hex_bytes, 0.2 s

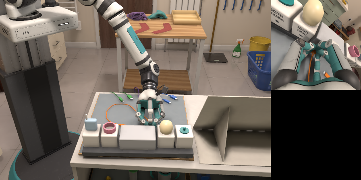R 53 645 773, -2 50 -87, -95 27 18, 8, tips 0 -12 140, 8 -4 138, 4 6 137, -3 16 141, -12 -10 141. Base. Camera 1560, 0 53 85, 100 0 0

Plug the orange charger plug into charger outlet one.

800800800800800800FFB800800800800800800800800800800800800800800800800800800
